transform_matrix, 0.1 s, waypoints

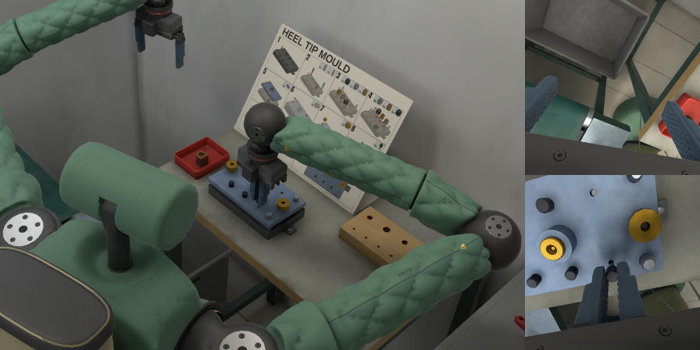R 521 8 81, 0 0 -100, -24 -97 0, 12. L 719 439 183, 1 0 -100, 0 -100 0, 110. Camera -594 -631 1283, 65 37 -66, 54 -84 6
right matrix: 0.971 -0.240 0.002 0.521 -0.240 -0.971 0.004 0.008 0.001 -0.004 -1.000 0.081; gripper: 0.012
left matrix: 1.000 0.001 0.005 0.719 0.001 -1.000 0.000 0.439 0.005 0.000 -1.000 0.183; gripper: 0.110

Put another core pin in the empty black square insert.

right matrix: 0.971 -0.239 -0.003 0.522 -0.239 -0.971 -0.002 0.008 -0.003 0.003 -1.000 0.077; gripper: 0.000
left matrix: 1.000 -0.006 0.003 0.719 -0.006 -1.000 0.000 0.438 0.003 0.000 -1.000 0.183
